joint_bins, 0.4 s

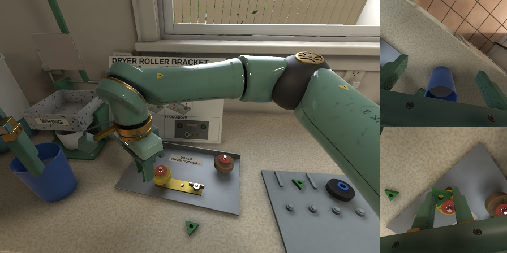R joints 111 14 -95 94 -113 105 -72, 468 -10 999, 1 0 -100, 88 48 1, 27. L joints 130 47 -94 113 159 -122 109, 417 201 1125, 0 0 -100, 0 100 0, 110. Torso joints 282. Base. Head -18 36. Camera 172 -27 1333, 77 -25 -59, -31 -95 0

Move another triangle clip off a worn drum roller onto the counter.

116 135 127 170 117 119 168 0 128 128 128 128 128 128 128 255 128 128 128 128 128 128
